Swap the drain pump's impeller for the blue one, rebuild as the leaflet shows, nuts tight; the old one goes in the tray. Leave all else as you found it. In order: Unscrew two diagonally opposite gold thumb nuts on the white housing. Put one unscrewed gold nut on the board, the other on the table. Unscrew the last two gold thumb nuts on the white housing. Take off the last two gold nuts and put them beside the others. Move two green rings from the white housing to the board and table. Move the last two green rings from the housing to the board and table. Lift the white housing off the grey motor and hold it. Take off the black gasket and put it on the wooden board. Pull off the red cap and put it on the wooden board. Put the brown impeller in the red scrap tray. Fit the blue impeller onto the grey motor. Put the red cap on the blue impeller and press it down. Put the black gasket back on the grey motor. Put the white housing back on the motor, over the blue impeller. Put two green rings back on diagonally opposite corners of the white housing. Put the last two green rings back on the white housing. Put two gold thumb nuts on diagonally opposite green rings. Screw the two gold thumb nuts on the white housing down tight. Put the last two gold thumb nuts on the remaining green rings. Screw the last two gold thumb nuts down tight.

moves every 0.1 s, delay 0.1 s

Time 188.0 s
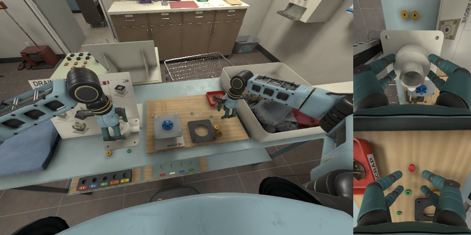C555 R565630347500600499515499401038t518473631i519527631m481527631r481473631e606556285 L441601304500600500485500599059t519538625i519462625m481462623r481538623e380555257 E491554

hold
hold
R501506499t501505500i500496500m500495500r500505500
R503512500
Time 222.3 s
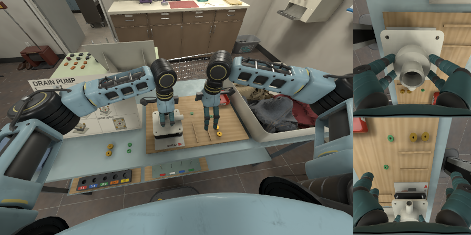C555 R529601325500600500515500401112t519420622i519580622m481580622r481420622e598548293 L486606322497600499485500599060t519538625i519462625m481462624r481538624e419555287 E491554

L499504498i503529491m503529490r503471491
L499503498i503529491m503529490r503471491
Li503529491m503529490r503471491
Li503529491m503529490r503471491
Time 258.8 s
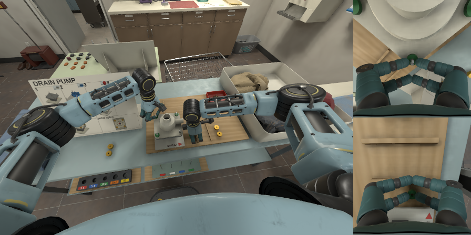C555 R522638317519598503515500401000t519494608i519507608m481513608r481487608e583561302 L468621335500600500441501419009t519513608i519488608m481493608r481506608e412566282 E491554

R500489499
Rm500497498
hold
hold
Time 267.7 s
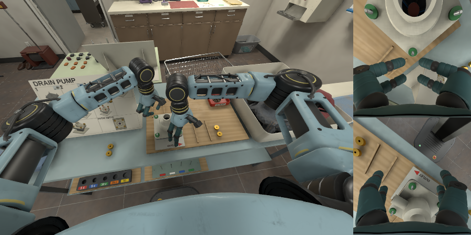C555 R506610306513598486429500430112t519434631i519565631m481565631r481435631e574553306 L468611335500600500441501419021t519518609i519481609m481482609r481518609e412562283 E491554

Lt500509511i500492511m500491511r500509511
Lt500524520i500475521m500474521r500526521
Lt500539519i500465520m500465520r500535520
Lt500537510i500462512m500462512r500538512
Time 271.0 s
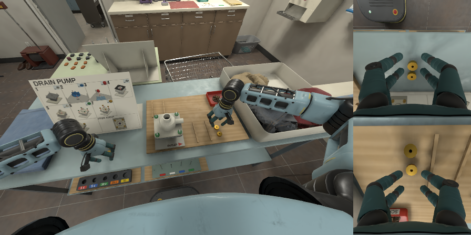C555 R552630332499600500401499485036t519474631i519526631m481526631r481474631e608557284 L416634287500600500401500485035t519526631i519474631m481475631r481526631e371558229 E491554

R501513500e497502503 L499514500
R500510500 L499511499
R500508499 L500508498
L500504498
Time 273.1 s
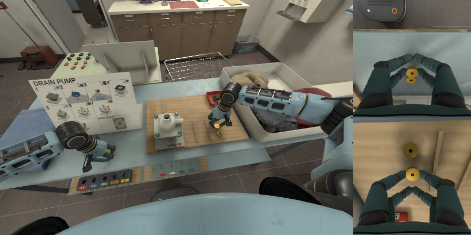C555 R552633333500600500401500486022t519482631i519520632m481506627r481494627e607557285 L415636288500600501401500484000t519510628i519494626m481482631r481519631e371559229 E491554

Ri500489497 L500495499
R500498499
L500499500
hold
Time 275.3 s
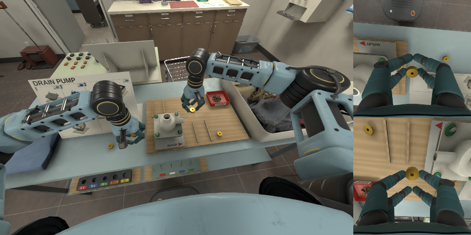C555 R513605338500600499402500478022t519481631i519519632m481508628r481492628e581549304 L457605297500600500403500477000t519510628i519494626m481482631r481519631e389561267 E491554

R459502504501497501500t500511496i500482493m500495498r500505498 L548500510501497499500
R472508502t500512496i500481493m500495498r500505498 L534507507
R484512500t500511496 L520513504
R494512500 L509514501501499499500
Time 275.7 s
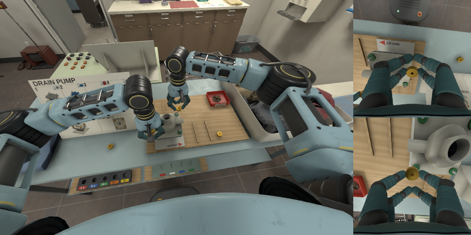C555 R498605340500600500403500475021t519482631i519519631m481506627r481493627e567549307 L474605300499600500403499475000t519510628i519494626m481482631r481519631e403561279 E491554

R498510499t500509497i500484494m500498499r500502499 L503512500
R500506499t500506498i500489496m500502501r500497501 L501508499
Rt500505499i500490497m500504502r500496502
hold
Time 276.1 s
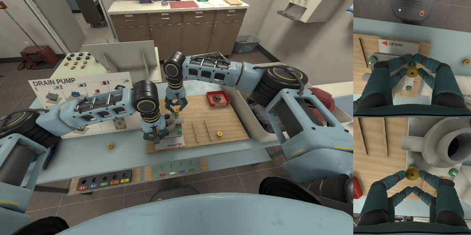C555 R497609340500600500403500474022t519481631i519519631m481507628r481493627e566551308 L477610301500600500404500474000t519510628i519494626m481482631r481519631e405564279 E491554

Rm500502501
hold
hold
hold
R500499499
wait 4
R499500499500499500500 L500500499
R499501500 L500501500
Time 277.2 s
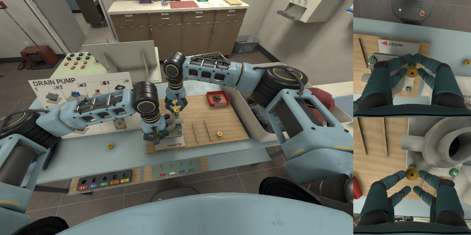C555 R497610341500600500403500474023t519481631i519519631m481510629r481490629e566551308 L477610301500600500404500474000t519510628i519494626m481482631r481519631e405564279 E491554

R499502500 L500502500
R500502500 L500503499
R500503499 L500504499
R500504499 L500505499
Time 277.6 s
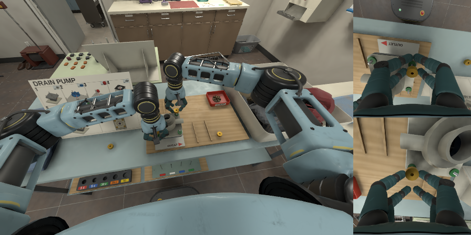C555 R496610341500600500404500473023t519481631i519519631m481510629r481490629e565552308 L477611301500600500403500474000t519510628i519494626m481482631r481519631e405564279 E491554

hold
L501502499
hold
hold
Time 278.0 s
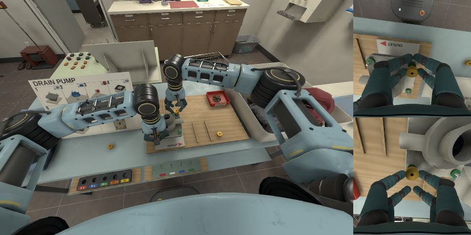C555 R496611341500600500404500474023t519481631i519519631m481510629r481490629e565552308 L477612302500600500404500474000t519510628i519494626m481482631r481519631e405565279 E491554

hold
hold
hold
hold
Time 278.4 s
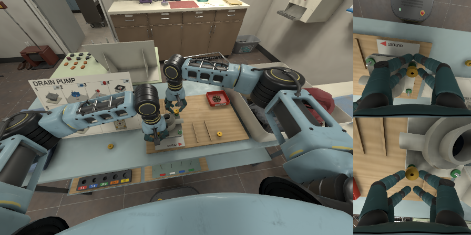C555 R496611341500600500404500474022t519481631i519519631m481510629r481490629e565552308 L477612302500600500404500474000t519510628i519494626m481482631r481519631e405565279 E491554

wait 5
R501502499 L500503499
R501504499 L499505499500505500500
R501505499 L495505498500525500500
R501504499500504501500 L491502499500549500500
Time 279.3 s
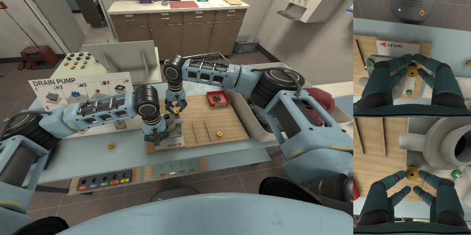C555 R496612341500600500404500474022t519481631i519519631m481510629r481490629e565553308 L477613301500600500403500477000t519510628i519494626m481482631r481519631e405565279 E491554

R504502499500525501500 L489500501500566500500
R508501500500549500500e506499499 L489500503500573500500
R511500498499566500500 L490500506500575500500
R512500496499573500500t500507498i500489496m500499499r500501499 L491500508500575500500
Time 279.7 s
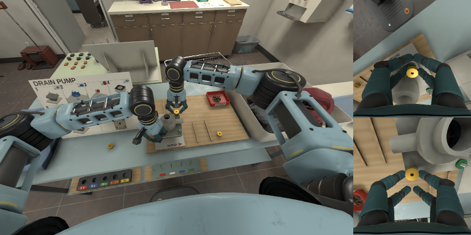C555 R498613341499600500400499508022t518481631i519519631m481510629r481490629e566553308 L473614302501600500413501550000t519510628i519494626m481482631r481519631e402563278 E491554

R512500493500574500500t500509497i500487495m500497498r500503498 L493499510500575500500e498489501
R510500490500575500500t500510497i500486495m500496498r500505498 L496499510500571500500e499489502
R508500488500575500500t500511496i500484494m500495498r500505498 L498499507501550500500
R505500488500571500500t500512496i500483494m500495498r500505498e507502498 L500499503501527500500
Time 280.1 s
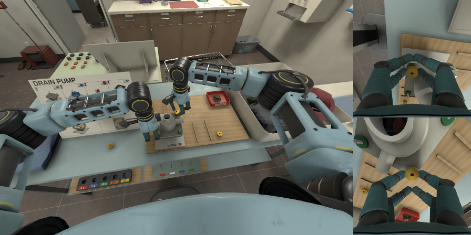C555 R501613339499600501443499582022t518481631i519519631m481507628r481493628e571554307 L471614306500600499482501598000t519510628i519494626m481482631r481519631e400560277 E491554

R503500491500550500500i500482493m500495498r500505498e504500499
R501500494500527500500
hold
hold
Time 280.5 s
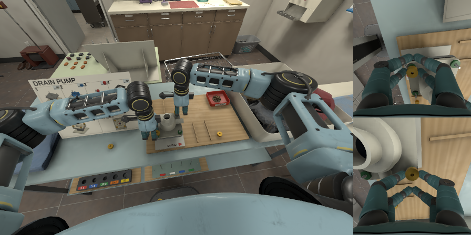C555 R502613336500600501495499600021t518482631i519519631m481506627r481493627e573554306 L470614307500600499496501600000t519510628i519494626m481482631r481519631e400559277 E491554

R501500499
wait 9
R501499499499500500500t500507498i500488496m500497499r500503499 Lm500514495r500486495
R501499499499501500500t500502500i500497500m500499500r500501500 L501498500500500501500t500505501i500494502m500508497r500492497
Rt500498500i500502500m500502500r500498500 Lt500512503i500486504m500499500r500501500
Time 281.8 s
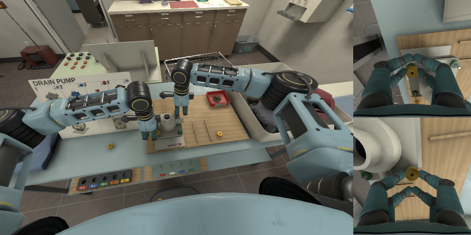C555 R502613336500600500495500600022t518481631i519519631m481506627r481493627e573554306 L471614307500600499496501600000t519510628i519494626m481482631r481519631e400559277 E491554

R500499500500497500500t500496500i500503500m500504500r500496500 L501499499501496500500t500514503i500482504m500494500r500506500
R500499503500475500500t500494500i500506500m500510501r500490501 L502499495501475500500t500511502i500486503m500494500r500506500
R498499507500451500500t500493499i500506499m500513502r500487502 L502500491500451500500m500494500r500505500
R496499508500434500500t500497500i500503500m500512503r500488503e491499502 L504500489500434500500i500496501m500497500
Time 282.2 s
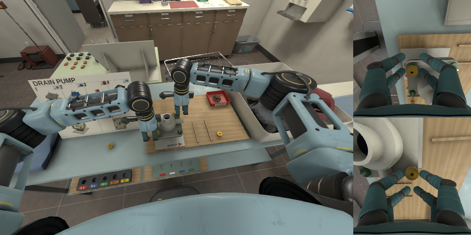C555 R502613337500600500481500598031t518476631i519523632m481513628r481487628e572554306 L471613306500600500481500598030t519524631i519478630m481476631r481524631e400559278 E491554

R494499508500428500500m500509502r500491502e488497503 L506500489500427500500m500499500r500501500
R492500507501426501500m500506502e488497503 L508500490500425500500
R490500505501425501500m500504501r500496501e487499503 L510500493500425500500
R489500503500425501500e488499502 L511500496500425500500
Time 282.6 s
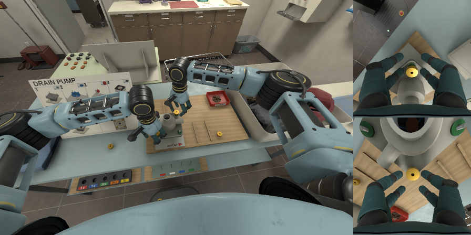C555 R500613340500600499414500550035t518474631i519525632m481523631r481477630e569554307 L473614302500600500413500549034t519525631i519475631m481474631r481525631e401562277 E491554

R489499501500429501500e488500502 L512500498500429500500
R492499500500450500500e491500501 L509500498500450500500
R495499499501473500500e494500501 L504500498500474500500
Re496498501
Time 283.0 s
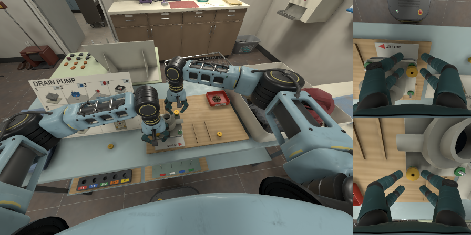C555 R497614341499600499402499478035t518474631i519525632m481525631r481475631e566554308 L476614301500600500403499477034t519525631i519475631m481474631r481525631e404565279 E491554

L500499499
hold
hold
Rt501506500i500493500m500494500r500506500 L501499500501500499500t500495500i500506500m500505500r500495500
R500499498t501512500i500487500m500488500r500512500 Lt500489500i500512500m500512500r500489500
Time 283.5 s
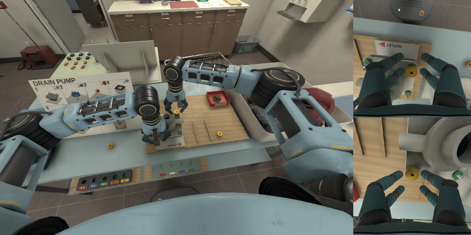C555 R497613341499600500403499474035t518474631i519525632m481525631r481475631e565553308 L476614301500600500403500474034t519525631i519475631m481474631r481525631e405565279 E491554

Rt500513500i500487500m500488500r500512500 Lt500489500i500512500r500489500
Rt500502499i500495498m500496499r500504499 Lt500490500i500505500m500510500r500490500
R500499499t500511495i500481491m500486493r500514493 Lt500496501i500505500m500499500r500502500
R500499499500504500500t500520489i500467481m500475484r500525484 L499500500500504500500t500499500i500504499m500506498r500494498
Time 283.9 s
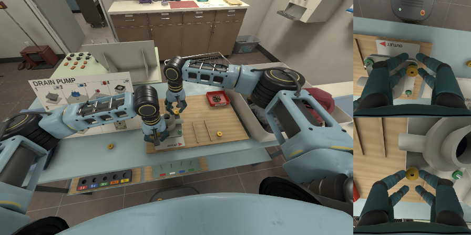C555 R497613341500600500403499474023t518481632i519520633m481514631r481486631e565553308 L477613302501600501403501474012t519514631i519486631m481481632r481520632e404565279 E491554

R504499499501525500500t500524487i500463477m500471481r500529481 L496500499500525500500t500493496i500516493m500519492r500481492
R508499499501549500500m500479486r500521486 L492500499500549500500t500484490i500527484m500532483r500468484
R511499497500566500500t500526487i500461476m500477485r500523485 L489500501500566500500t500480487i500531478m500539476r500461476
R511498495500573500500t500526488e510502498 L489499503501573500500t500484490i500525482
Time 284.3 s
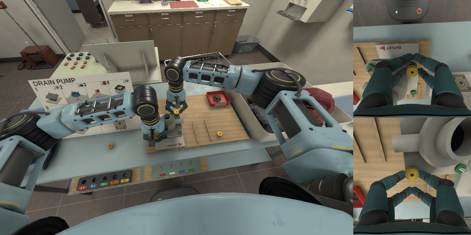C555 R498613340499600500400499499020t518482630i519518631m481505626r481495626e566553307 L475613302501600500400501498000t519508628i519496627m481482631r481519631e403565278 E491554

R511498493500575500500e510501498 L489499505501575501500i500524483r500462477
R509498491500575500500e510498498 L490499507501575501500
R507498489499575501500 L493499509501575501500
R504498488499571501500 L495499509501571500500
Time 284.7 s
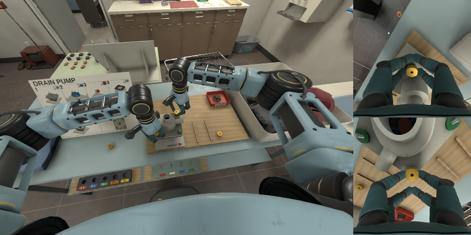C555 R501613339500600501435499576019t518482630i519518631m481505626r481495626e570554307 L472614304501600500435500576000t519507627i519497627m481482631r481518631e400562277 E491554

R502498491499550500500 L497499507501550500500
R501498494500526500500 L498499503501526500500
hold
R500498498500502500500
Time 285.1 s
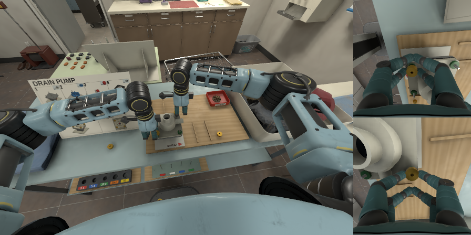C555 R502613336500600501494499600019t518482630i519518631m481505626r481495626e572554306 L470614307501600500495500600000t519507627i519497627m481482631r481518631e400560277 E491554

hold
hold
Rt500522490i500466481m500480488r500520488 L499498499500499501500
R500497498t500510497i500484494m500491496r500509496 L499497499t500490495i500517489m500532483r500469484
Rt500499500i500501500m500501500r500499500 Lt500503501i500499500m500514494r500487495
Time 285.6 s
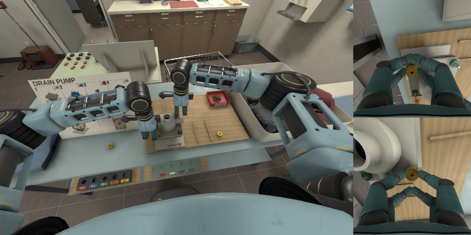C555 R502613336500600501496499600020t518482630i519518631m481505626r481495626e572554306 L470613307501600500496500600000t519507627i519497627m481482631r481518631e400560277 E491554

R500497499500495500500t500497500i500503500m500503500r500497500 L499498499500495500500t500515503i500482504m500497499r500504499
R499497503500475500500t500495500i500504500m500504500r500496500 L500498495500474500500t500517503i500478504m500493500r500507500e499497500
R498498507500451500500t500493500i500505499m500511502r500489502 L501498491500450500500m500493500r500508500
R495499509500434500500t500496500m500514503r500487503 L504499489500433500500m500494500
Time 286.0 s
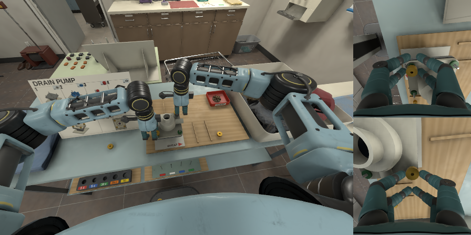C555 R502612336500600501488499599027t518479630i519522632m481508627r481492627e572554306 L470613306500600500488500599017t519519630i519485629m481479631r481521630e400560277 E491554

R493500509500427500500i500502500m500513504r500487504e488497503 L507500489500427500500i500496501m500498500r500502501
R492500507500426500500t500500501m500509503e487497503 L509500491500426500500
R491499505500425500500r500495501e487496503 L511499493500425500500m500501500r500499500
R489499502500425500500m500503501r500497501e488498502 L512499495500425500500
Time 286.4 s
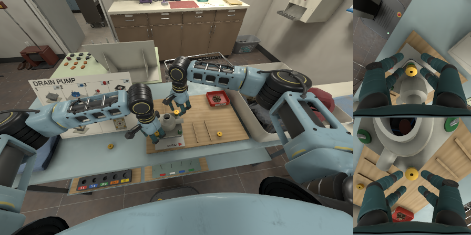C555 R500613339500600500419500559034t518475631i519525631m481522630r481478630e569553307 L472613303500600500419500558033t519525631i519475631m481474631r481526631e401561277 E491554

R489499500500429501500m500502500e489498502 L511499497500429500500
R492499499500450501500e492501501 L508499499500450500500
R496500499501474500500r500499500e494501501 L504500499500474500500
R499500499501491500500e496500501
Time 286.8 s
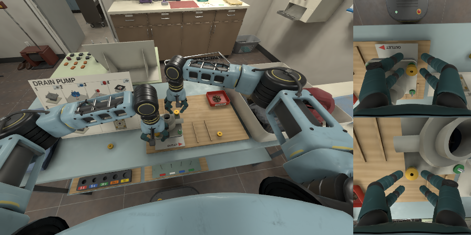C555 R497612340499600499402499482034t518475631i519525631m481524631r481476631e566553308 L476613302500600500402500481033t519525631i519475631m481475631r481525631e404564279 E491554

hold
hold
L500499499
Rt500507500i500493500m500494500r500506500 Lt500495501i500506500m500506500r500494500
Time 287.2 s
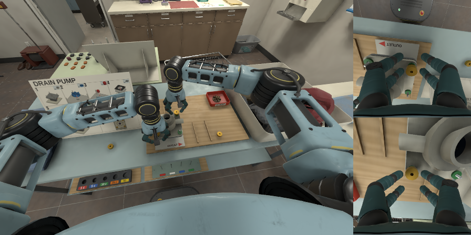C555 R496613341499600500404499474034t518475631i519525631m481525631r481475631e565553308 L476613302500600500404500474033t519525631i519475631m481475631r481525631e404565279 E491554

R500500498t500513500i500487500m500488500r500512500 L500500499501500499500t500489501i500512500m500512500r500488500
R500501499t500513500i500487500m500488500r500512500 L501501499t500488500i500512500m500512500r500488500
Rt500502499i500498499m500496500r500504500 L501502498t500498499i500504499m500504499r500497499
Rt500511495i500484493m500489495r500511495 Lt500495496i500512494m500515493r500485493
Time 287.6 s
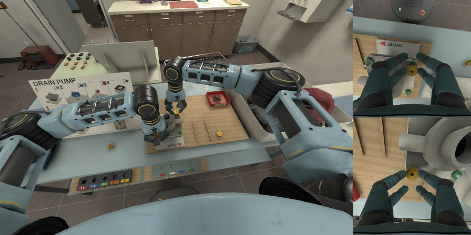C555 R496613341499600500403499474022t518482633i519520633m481515631r481485631e565553308 L476613302500600501404501474013t519514631i519485631m481480632r481519632e404565279 E491554

Rt500520490i500469484m500477487r500523487 Lt500487492i500523486m500528485r500472485
R500500499500504500500t500527485i500461476m500469479r500531479 L499501499500505500500t500480489i500530480m500536478r500463478
R504500499500525500500t500526486m500477484r500523484 L496500499500525500500t500486492i500521486r500464479
R508499499500549500500m500479486r500521486 L492500500500549500500t500488494i500517489
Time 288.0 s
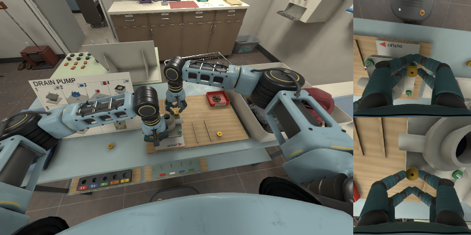C555 R497613341499600500403499477019t518483631i519518631m481505626r481495626e565553308 L476614301501600501403501477000t519508626i519498624m481482630r481518631e404565279 E491554

R510499497500567500500 L489500502500566500500
R510499495500573500500t501525488e511499498 L488500504500573500500
R510499493500575500500 L489500507501575500500m500534480
R508499491500575500500 L491500509501576501500
